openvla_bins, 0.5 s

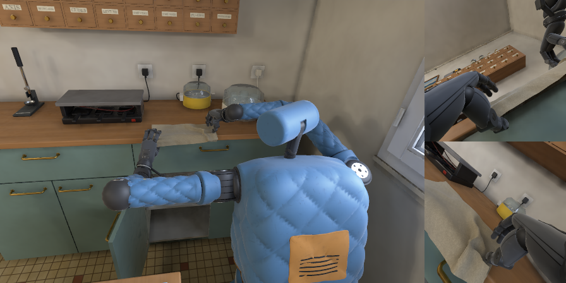R -3 -71 1205, -20 64 74, -41 -74 53, 30, tips 17 24 124, 26 70 125, 6 70 124, -15 70 121. L -256 -6 1138, 10 -40 91, -6 91 40, 63, tips 17 -7 124, 27 -86 125, 6 -87 125, -16 -87 121. Camera 1462, 5 -86 -51

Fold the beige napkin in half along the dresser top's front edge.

128 128 128 128 128 128 92 129 128 127 128 128 128 128 128 128 128 128 128 130 124 115 128 128 128 168 128 128 128 128 128 128 128 128 128 128 128 128
